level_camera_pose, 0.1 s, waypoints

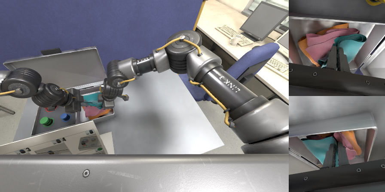R -228 543 308, -46 88 11, 22 24 -94, 8. L -325 538 308, 19 92 35, -22 -30 93, 4. Base. Head 0 56. Camera 601, 0 83 56, 100 0 0
R443636327454588511522524406008 L419634327519592535478470593004 B500500500 E500500

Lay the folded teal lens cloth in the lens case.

R444636326455589508524520405024 L419635325520593532477473594030 E499500
